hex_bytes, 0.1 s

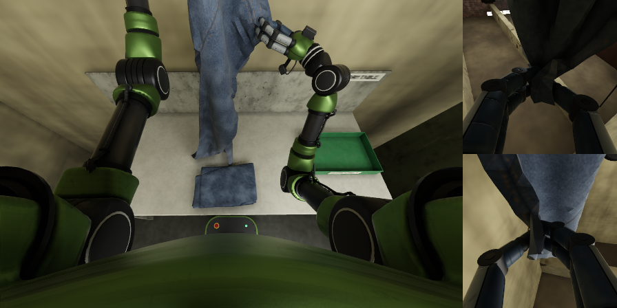R 84 217 497, -91 -30 27, -28 -3 -96, 0, tips 0 -9 146, 12 4 147, -12 4 146. L -61 -31 489, 52 -39 -76, 83 1 56, 0, tips 0 5 145, 12 -7 147, -12 -7 148. Base. Head 0 63. Camera 984, 0 89 45, 100 0 0

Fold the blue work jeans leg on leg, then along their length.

7797D57F37E68457F8FFF8008008008008008008008008007D47E27D977C830830FFF800800800800800800800800800800800800800800
